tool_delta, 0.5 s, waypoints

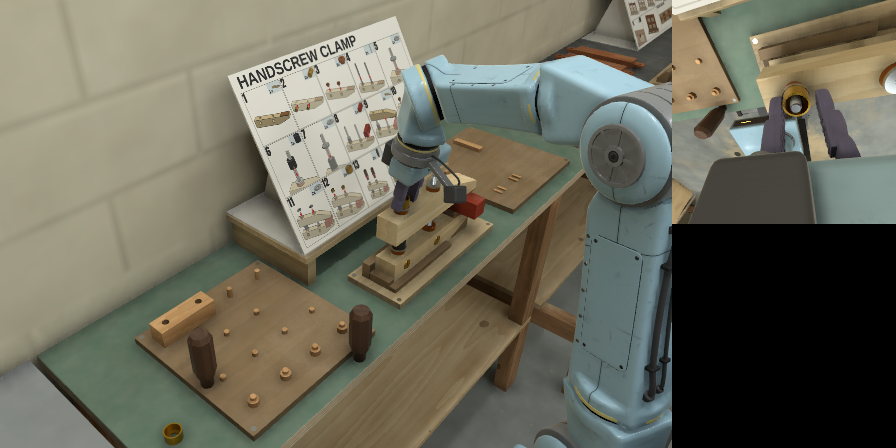R 101 507 793, -15 98 13, 66 0 75, 29. Base. Camera 665, 0 57 82, 100 0 0

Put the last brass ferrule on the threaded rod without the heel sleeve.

R510471467500496497507 B500500500
